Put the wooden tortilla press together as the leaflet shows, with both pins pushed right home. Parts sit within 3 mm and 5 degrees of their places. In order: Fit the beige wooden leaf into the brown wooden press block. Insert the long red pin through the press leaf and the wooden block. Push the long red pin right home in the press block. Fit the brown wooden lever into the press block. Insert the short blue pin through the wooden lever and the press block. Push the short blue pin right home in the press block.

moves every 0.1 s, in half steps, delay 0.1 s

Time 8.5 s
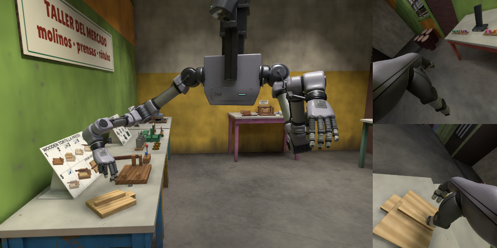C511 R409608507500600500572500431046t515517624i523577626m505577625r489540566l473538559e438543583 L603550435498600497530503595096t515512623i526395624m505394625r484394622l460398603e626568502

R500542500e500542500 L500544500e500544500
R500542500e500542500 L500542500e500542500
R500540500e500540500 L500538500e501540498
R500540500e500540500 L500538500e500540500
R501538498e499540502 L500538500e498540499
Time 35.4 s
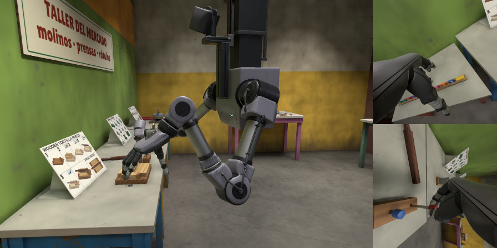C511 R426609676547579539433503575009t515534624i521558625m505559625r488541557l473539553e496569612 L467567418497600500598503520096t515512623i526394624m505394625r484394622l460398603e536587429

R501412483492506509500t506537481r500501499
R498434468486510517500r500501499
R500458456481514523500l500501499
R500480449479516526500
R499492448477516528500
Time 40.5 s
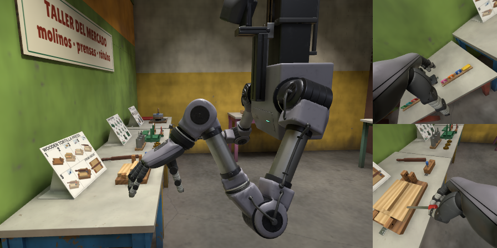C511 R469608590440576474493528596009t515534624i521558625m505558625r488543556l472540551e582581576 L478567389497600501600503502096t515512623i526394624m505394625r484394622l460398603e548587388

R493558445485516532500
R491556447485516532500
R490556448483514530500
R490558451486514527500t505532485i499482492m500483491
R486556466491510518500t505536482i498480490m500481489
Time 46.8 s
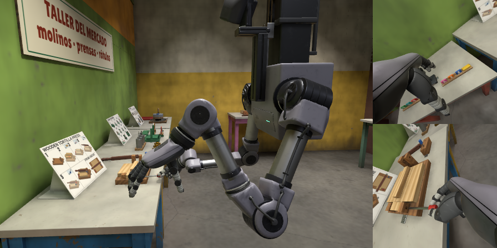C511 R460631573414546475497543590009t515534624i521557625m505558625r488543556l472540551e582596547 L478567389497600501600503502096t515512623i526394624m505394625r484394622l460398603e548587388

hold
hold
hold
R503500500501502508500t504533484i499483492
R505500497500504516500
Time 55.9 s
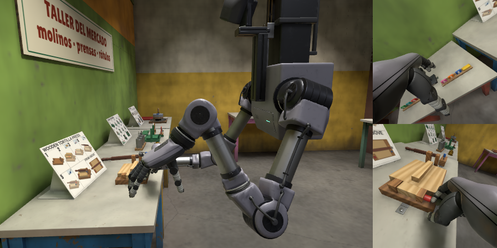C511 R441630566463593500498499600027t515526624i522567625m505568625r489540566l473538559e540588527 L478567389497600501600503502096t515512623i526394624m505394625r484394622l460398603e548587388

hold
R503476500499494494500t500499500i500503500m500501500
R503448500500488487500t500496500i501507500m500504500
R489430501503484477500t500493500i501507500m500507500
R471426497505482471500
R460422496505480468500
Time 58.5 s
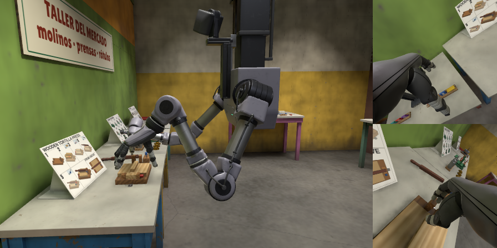C511 R411608617492600498478500598042t515519624i523575625m505575625r489540566l473538559e500576580 L455567441497600501600503502096t515512623i526394624m505394625r484394622l460398603e524587440

B528435500
B527437500
B527438500
B525441500
B523445500
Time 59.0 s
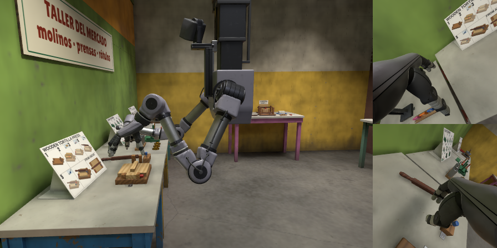C511 R396608652491600498478500598042t515519624i523575625m505575625r489540566l473538559e484576614 L439567475497600501600503502096t515512623i526394624m505394625r484394622l460398603e509587474

B521451500
B519457500
B516463500
B513471500
B510477500
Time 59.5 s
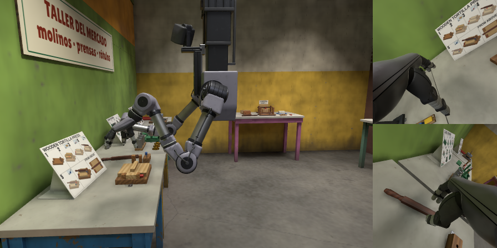C511 R384607677491600498478500598042t515519624i523575625m505575625r489540566l473538559e473576639 L427567500497600501600503502096t515512623i526394624m505394625r484394622l460398603e497587499

B507484500
B503492500
hold
hold
hold
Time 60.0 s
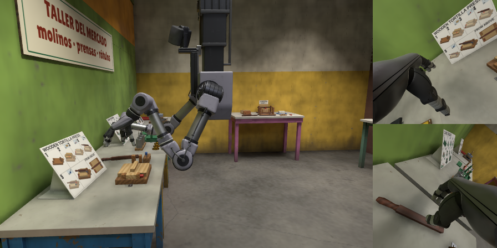C511 R381608684492600498478500598042t515519624i523575625m505575625r489540566l473538559e469576646 L424567507497600501600503502096t515512623i526394624m505394625r484394622l460398603e494587506

hold
hold
hold
R490546500502498494500
R483590499502494488500
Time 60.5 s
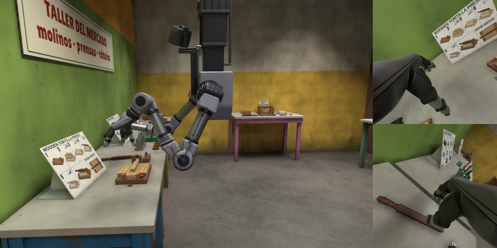C511 R381608684492600498478500598042t515519624i523575625m505575625r489540566l473538559e469576646 L424567507497600501600503502096t515512623i526394624m505394625r484394622l460398603e494587506

R484602497502494488500
R487590500502496491500
R493556499
hold
R500502500
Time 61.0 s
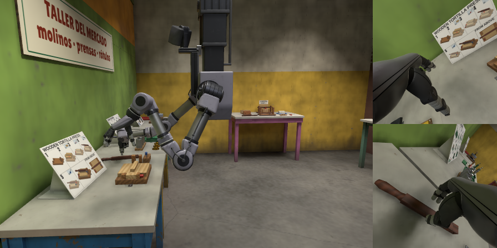C511 R378629684501600500475500597042t515519624i523575625m505575625r489540566l473538559e464571645 L424567507497600501600503502096t515512623i526394624m505394625r484394622l460398603e494587506

hold
R499502502t500501500i500498500m500498500
R498516499t500505500
R500532497502498501500t500501500m500499500
R500538497
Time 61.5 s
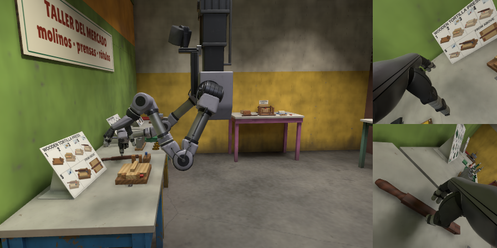C511 R377631684500600500475500597039t515520624i523574625m505574625r489540566l473538559e464571645 L424567507497600501600503502096t515512623i526394624m505394625r484394622l460398603e494587506

R500536497
R498520496500500500500
R500508497
R500502500
Rt500501500i500498500m500498500
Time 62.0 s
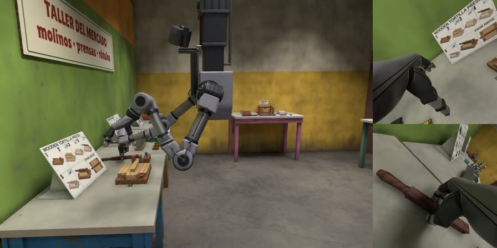C511 R377638683500600500474500597039t515520624i523574625m505574625r489540566l473538559e462569645 L424567507497600501600503502096t515512623i526394624m505394625r484394622l460398603e494587506

Rt500504500i499495500m500495500
Rt500508500i499492500m500492500
Rt500510500i499490500m500490500
Rt500511500i499489500m500489500
Rt500509500i500499500m500495500
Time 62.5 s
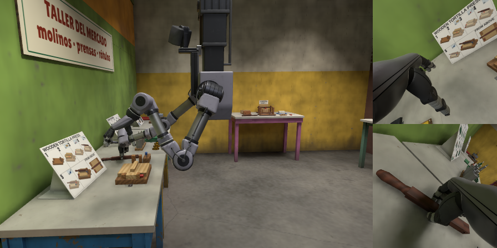C511 R377638683500600500474500597022t515528624i522565626m505565626r489540566l473538559e462569645 L424567507497600501600503502096t515512623i526394624m505394625r484394622l460398603e494587506

Rt501508498i500496498m500497498r500500499
Rt503525490i499487495m500489494r500500497l500500498
Rt505539480i498478491m500481489
Rt506541478i498477490m500479489r500500497l500500497
Rt506542478i498475490m500477489r500500497
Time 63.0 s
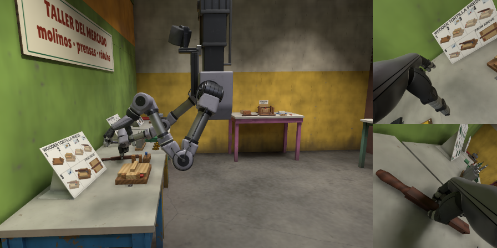C511 R377638683500600500474500597018t515531624i522563625m505564625r489540563l473538558e462569645 L424567507497600501600503502096t515512623i526394624m505394625r484394622l460398603e494587506

Rt506541478l500500498
Rr500500497l500500498
Rl500500498
Rr500501497l500501498
R500494500
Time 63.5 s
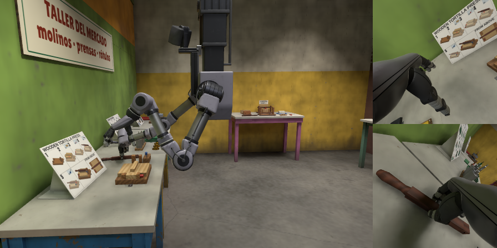C511 R377638683500600500474500597017t515531624i522563626m505563625r489540559l473538555e462569645 L424567507497600501600503502096t515512623i526394624m505394625r484394622l460398603e494587506

R501468498500496500500r500501498l500501498
R504442495502488501500
R510436488503476503500
R515448481502468504500r500501499l500501499
R516464480502464504500
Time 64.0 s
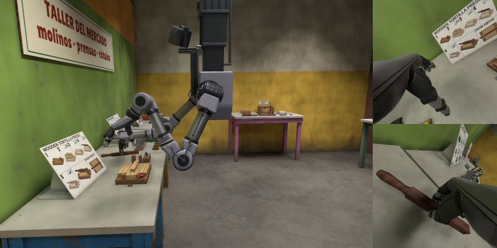C511 R378628682498600501465498594017t515531624i522563626m505563626r488542557l473539552e469576644 L424567507497600501600503502096t515512623i526394624m505394625r484394622l460398603e494587506

R515472481502460504500
R514474483503460505500
R514474483503462505500
R514474483503462505500
R513476484503462505500
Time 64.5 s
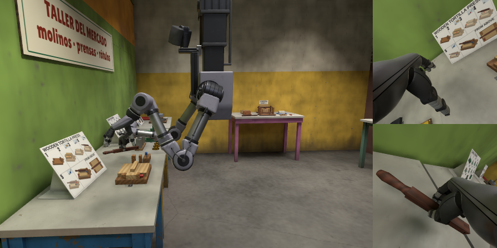C511 R382620677493600503435494576017t515531624i522563626m505563625r488543556l472540551e482586645 L424567507497600501600503502096t515512623i526394624m505394625r484394622l460398603e494587506

R513476484502462504500
R514476483502462504500
R515474481502460504500
R517476483502460504500
R517474483503460505500
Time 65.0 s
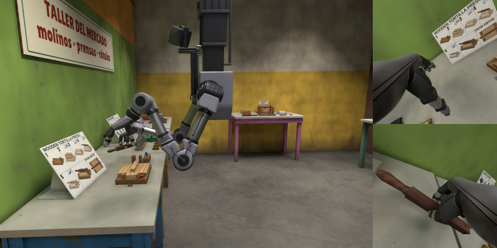C511 R386613672488599502413488548017t515531624i522563626m505563625r488543556l472540551e490590648 L424567507497600501600503502096t515512623i526394624m505394625r484394622l460398603e494587506

R515476484503462505500
R514476483502462504500
R514478483502464504500
R509486489500478503500
hold
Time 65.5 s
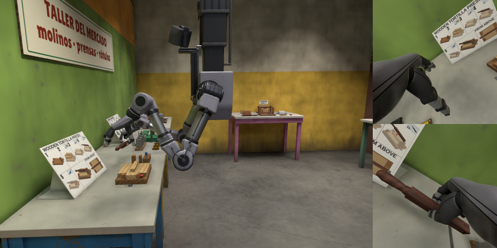C511 R390607667483599501402483513017t515531624i522563626m505563625r488543556l472540551e496592654 L424567507497600501600503502096t515512623i526394624m505394625r484394622l460398603e494587506

hold
hold
B499503499
B498510497
B497520495
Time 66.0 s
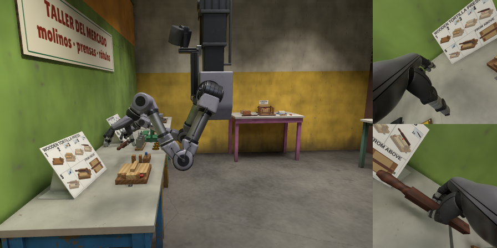C511 R390606666483598500402483510017t515531624i522563626m505563625r488543556l472540551e498592653 L424567507497600501600503502096t515512623i526394624m505394625r484394622l460398603e494587505

B495530492
B493540489
B492549486
B491555485
B491560484
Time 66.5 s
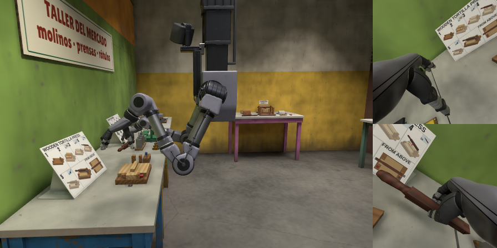C511 R396606654483598500402483514017t515531624i522563626m505563625r488543556l472540551e503592638 L425567494497600501600503498096t515512623i526394624m505394625r484394622l460398603e494587490

B490565482
B490566481
B489568481
B489567482
B490564482
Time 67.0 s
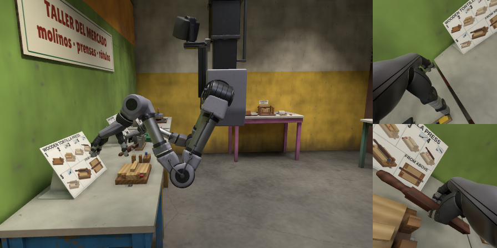C511 R408606626483598501404483521017t515531624i522563626m505563625r488543556l472540551e513592600 L424567464497600501600503491096t515512623i526394624m505394625r484394622l460398603e493587452

B491560483
B492554485
B492546487
B494536490
B496527493
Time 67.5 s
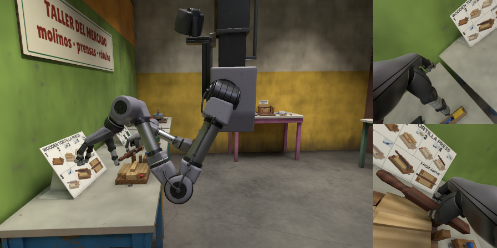C511 R415606603483598502405483526017t515531624i522563626m505563625r488543556l472540551e519592574 L423567441497600501599503486096t515512623i526394624m505394625r484394622l460398603e491587428

B497518495
hold
hold
hold
hold
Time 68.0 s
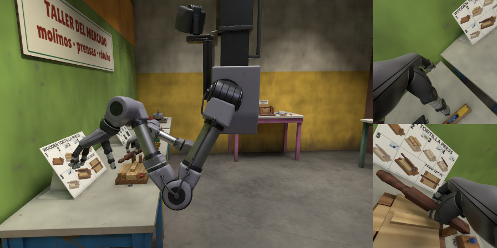C511 R416606600483598503405483527017t515531624i522563626m505563625r488543556l472540551e519592569 L422567437497600501599503484096t515512623i526394624m505394625r484394622l460398603e490587423

R500500497
hold
hold
hold
hold
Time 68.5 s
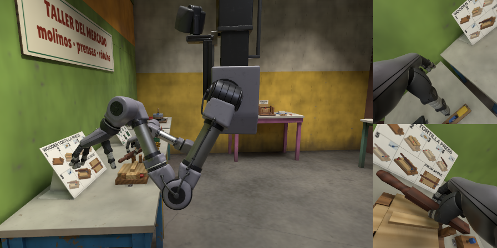C511 R416606600483598503405483527017t515531624i522563626m505563625r488543556l472540551e519592570 L422567437497600501599503484096t515512623i526394624m505394625r484394622l460398603e490587424

R504502495502488501500
R506504489502474504500
R510506488502470504500
R510508488502470504500t507541478m500477487l500500499
R506512489499472504500
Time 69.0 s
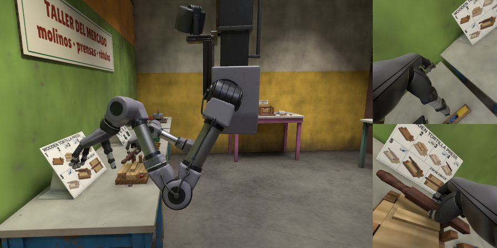C511 R418607597480598501402480510017t515531624i522563626m505563625r488543556l472540551e524593574 L422567437497600501599503484096t515512623i526394624m505394625r484394622l460398603e490587424

R505516491499478504500
R504512495500488503500
R501504498500496500500
R500500500
hold
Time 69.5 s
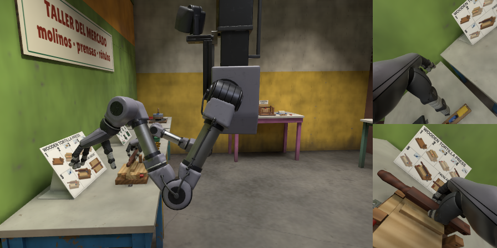C511 R418610596478598498402478497017t515531624i522563626m505563625r488543556l472540551e526592577 L422567437497600501599503484096t515512623i526394624m505394625r484394622l460398603e490587424

R500502500
R497508503
R495514503498500499500
R497514503
R503512503
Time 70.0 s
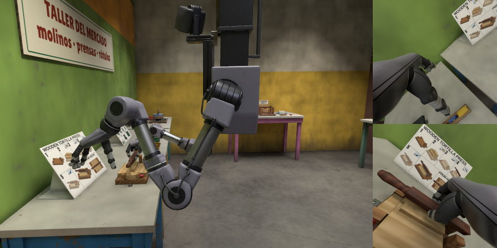C511 R418612596479598498402479497017t515531624i522563626m505563625r488543556l472540551e526592577 L422567437497600501599503484096t515512623i526394624m505394625r484394622l460398603e490587424

R512508502500498500500
R517504501
R512502502500498487500
R499504502500498472500
R490508502499498469500
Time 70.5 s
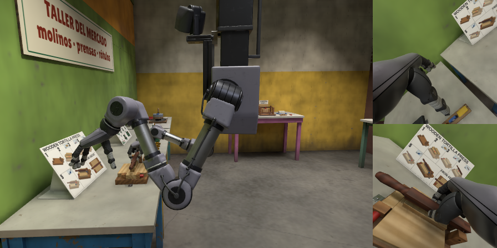C511 R421614597482598497402482496017t515531624i522563626m505563625r488543556l472540551e527592578 L422567437497600501599503484096t515512623i526394624m505394625r484394622l460398603e490587424

R492512501500498477500
R496522499500500487500
R496528499
R497518500
R500506500
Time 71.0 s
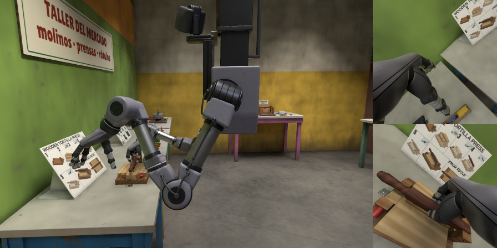C511 R419619597500600497400500495017t515531624i522563626m505563625r488543556l472540551e517590576 L422567437497600501599503484096t515512623i526394624m505394625r484394622l460398603e490587424

hold
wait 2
R500498497
hold
hold
R500500500
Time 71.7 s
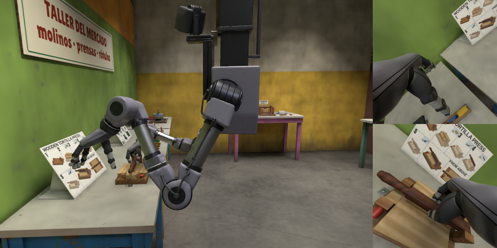C511 R419619596499600497400499495017t515531624i522563626m505563625r488543556l472540551e518590575 L422567437497600501599503484096t515512623i526394624m505394625r484394622l460398603e490587424

R500502500
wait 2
Rt503523492i499487496m500488495
R500502500t500501500i500499500m500499500
Rt500499500i500501500m500501500
hold
Ri500501500m500501500
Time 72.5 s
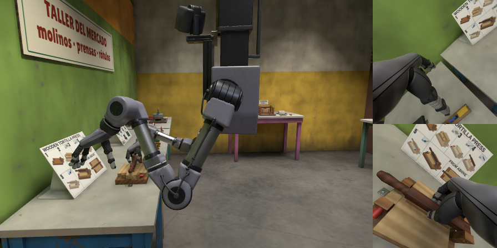C511 R419619596499600497400499495021t515528625i522564626m505564625r488543556l472540551e518590575 L422567437497600501599503484096t515512623i526394624m505394625r484394622l460398603e490587424

Rt500500499i500501500m500501500
Rt500496500i500505500m500505500
Rt500492499i501508499m500509499r500498505l500499504
Rt500490500i501509499m500511500r500497506l500499505
Rt500493500m500507500r500498507l500499505
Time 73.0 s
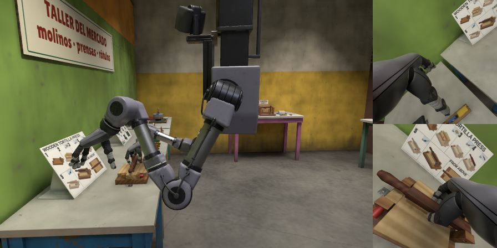C511 R419620596500600497400499495034t515523624i523571625m505571625r488541559l472539553e518590575 L422567437497600501599503484096t515512623i526394624m505394625r484394622l460398603e490587424

Rt500497500i500503500m500502500r500500505l500499504
Rm500499500l500499504
Rr500500502
hold
hold
R501464506503502500500
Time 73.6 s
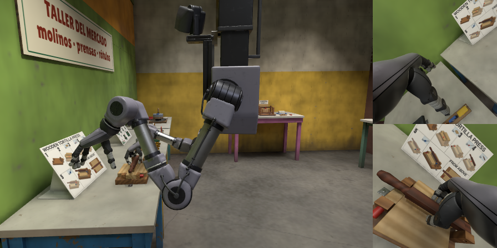C511 R419620596500600497400499495042t515518624i523576625m505575625r489540565l473538559e518590575 L422567437497600501599503484096t515512623i526394624m505394625r484394622l460398603e490587424

R502432514506506499500
R503434538511514496500
R506462559518522491500
R508484570520526491500
R506496572520528491500
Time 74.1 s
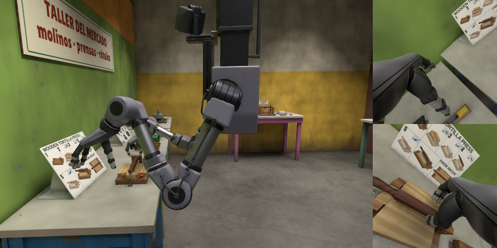C511 R420607606503600507400503508042t515518624i523576625m505575625r489540566l473538559e514587579 L422567437497600501599503484096t515512623i526394624m505394625r484394622l460398603e490587424

R508502570520528491500
R508504570523528490500
R506506569523528490500
R505504571523528490500
R505502571523528490500
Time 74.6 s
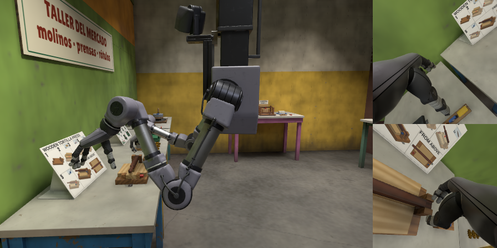C511 R422608624514597521405507532042t515518624i523576625m505575625r489540566l473538559e510585580 L422567437497600501599503484096t515512623i526394624m505394625r484394622l460398603e490587424

R506500572523528490500
R508502570523528490500
R505504571523528490500
R505502571523528490500
R503500569522526492500
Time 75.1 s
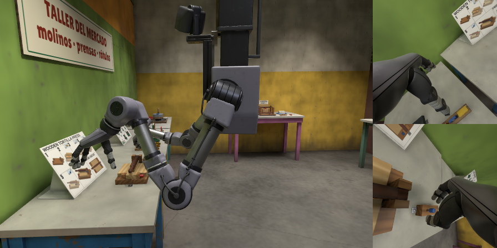C511 R425608643530589534418506557042t515518624i523576625m505575625r489540566l473538559e502580582 L422567437497600501599503484096t515512623i526394624m505394625r484394622l460398603e490587424

R504506572522528492500
R503516567522526492500
R502542545515518494500
R501564518507506498500
R503550503
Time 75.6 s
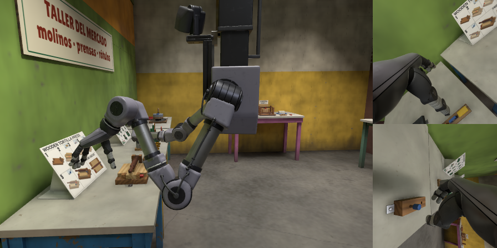C511 R426611661545580540433500575042t515518624i523576625m505575625r489540566l473538559e492570585 L422567437497600501599503484096t515512623i526394624m505394625r484394622l460398603e490587424

R501520498
hold
hold
R500516500501500498500t500501500i500499500m500499500
R500532503t500503500
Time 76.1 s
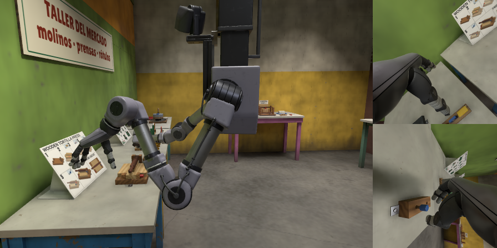C511 R426618661545579541433499575042t515518624i523576625m505575625r489540566l473538559e491569585 L422567437497600501599503484096t515512623i526394624m505394625r484394622l460398603e490587424

R500534503t501515498i499493499m500493498r500500498l500500499
R500530503t500501500i500499500m500499500r500500501l500500501
R500518503t501509499i500495499m500495499r500500499l500500499
Rt499493501i500502500m500503501r500500501l500500501
R500500500500502500500i500502501
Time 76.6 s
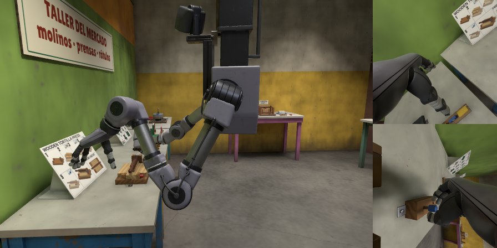C511 R426625662546579541434500575031t515525623i523572625m505571624r489540565l473538559e489567584 L422567437497600501599503484096t515512623i526394624m505394625r484394622l460398603e490587424

Rt499497501i500501501m500500501r500500501
R500500500500500500500t500504501i500497501m500496501
Rt500505500i500495500
Rt500505500i499494500m500495500
Rt500505500i499494500m500494500
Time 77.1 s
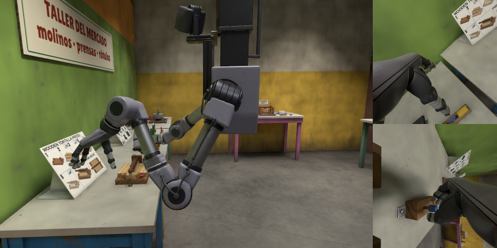C511 R426625662546579541434499575029t515525624i523570626m505569626r489540566l473538560e489567584 L422567437497600501599503484096t515512623i526394624m505394625r484394622l460398603e490587424

Ri499494500m500494500
Rt500504500i499494500m500494500
Rt500504500i499494500m500494500
Rt500504500i499494500m500494500
Rt500501499i500498499m500499499
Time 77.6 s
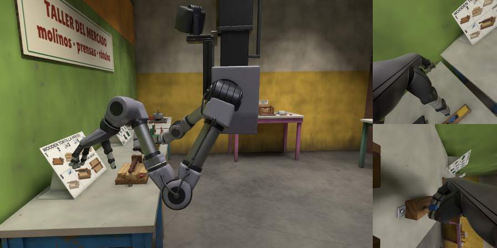C511 R426625662546579541434499575015t515531625i522561626m505560626r489540566l473538560e489567585 L422567437497600501599503484096t515512623i526394624m505394625r484394622l460398603e490587424

Rt502518494i499491496m500493496r500500499l500500498
Rt504534485i499484493m500486492r500500497
Rt506543477i498478490m500481489l500500497
Rt506541477i498477489m500481489r500500497
Ri498476489m500480488r500500497l500500498
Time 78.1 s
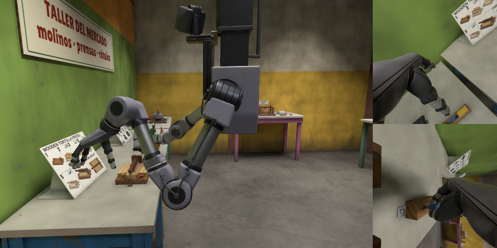C511 R426625662546579541434499575010t514534624i522559625m505558625r489540563l473538558e489567584 L422567437497600501599503484096t515512623i526394624m505394625r484394622l460398603e490587424

Rl500500498
Rr500500497l500500498
hold
Rr500501497l500501498
hold
R500500503
Rm500480489r500501499l500501498
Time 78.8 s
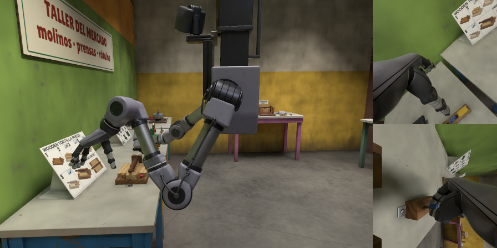C511 R426625662546579541434499575009t514535623i522560625m505558625r488541558l473539553e489567584 L422567437497600501599503484096t515512623i526394624m505394625r484394622l460398603e490587424

hold
hold
R499460502r500501499l500501499
R500426500499500502500
R505424494495506509500
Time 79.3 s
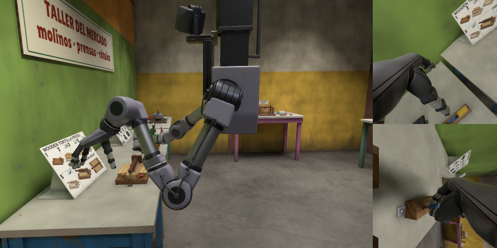C511 R426619662546579541434499575009t514535623i522560625m505558625r488542556l472540551e491569585 L422567437497600501599503484096t515512623i526394624m505394625r484394622l460398603e490587424

R513444487489512517500
R517472483484514523500
R518494481481516526500
R521504481480518528500
R522506479480518528500
